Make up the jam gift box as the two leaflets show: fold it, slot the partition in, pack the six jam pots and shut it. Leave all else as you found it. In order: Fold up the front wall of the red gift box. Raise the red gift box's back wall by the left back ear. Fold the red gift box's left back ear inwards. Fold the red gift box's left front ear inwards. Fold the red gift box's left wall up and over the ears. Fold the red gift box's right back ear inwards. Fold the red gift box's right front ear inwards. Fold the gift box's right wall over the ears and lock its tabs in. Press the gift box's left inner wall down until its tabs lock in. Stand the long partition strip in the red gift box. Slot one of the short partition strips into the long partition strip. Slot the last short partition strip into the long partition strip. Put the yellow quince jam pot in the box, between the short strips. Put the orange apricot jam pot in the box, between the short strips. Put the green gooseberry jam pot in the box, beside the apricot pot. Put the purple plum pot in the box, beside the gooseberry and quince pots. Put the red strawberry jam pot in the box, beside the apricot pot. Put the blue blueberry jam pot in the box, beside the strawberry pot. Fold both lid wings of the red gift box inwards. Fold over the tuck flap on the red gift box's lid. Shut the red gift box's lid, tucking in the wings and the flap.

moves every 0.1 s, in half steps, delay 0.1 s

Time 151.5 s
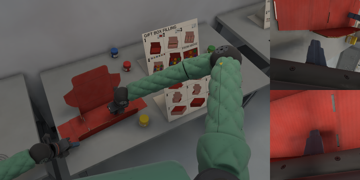C552 R479771411478597511584514552000e596647399 L438765360556567549565428525000e318697252

L523500517
L517500516
L512500513
hold
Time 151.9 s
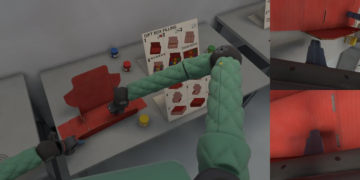C552 R479771411478597511584514552000e596647399 L442766364556567549565428525000e320700256

hold
hold
L497498505
L493498513
L490500516e498486520
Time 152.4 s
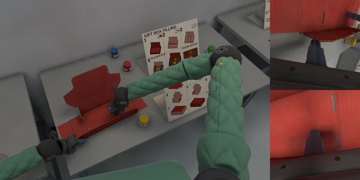C552 R479771411478597511584514552000e596647399 L442766365556567549564428525000e320699257

L488500516
L488496518
L490498518
L492498521
